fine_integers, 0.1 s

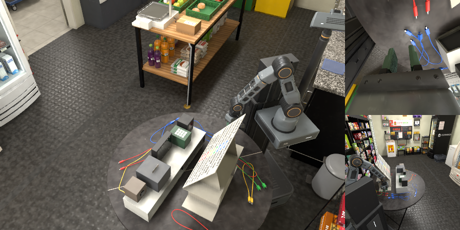R -45 -321 168, 0 0 -100, 25 -97 0, 30. Base. Camera 1018 -1087 1535, -66 22 -72, 31 95 1
-4489,-32111,16795,31150,3877,-44,2976,0,0,0

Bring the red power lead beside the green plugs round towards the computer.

-1770,-30990,16746,30766,6287,-47,2984,0,0,5
